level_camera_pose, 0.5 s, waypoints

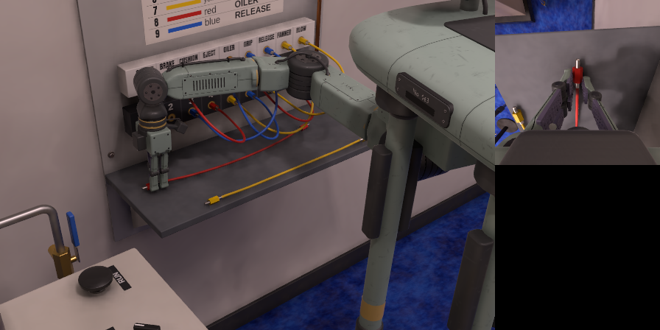R -226 811 1238, -3 100 -3, -55 1 84, 14. Base. Camera 1637, 0 53 85, 100 1 0
R443703560497600497445501584014 B500500500

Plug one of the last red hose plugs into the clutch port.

R433696551496600498445500583000
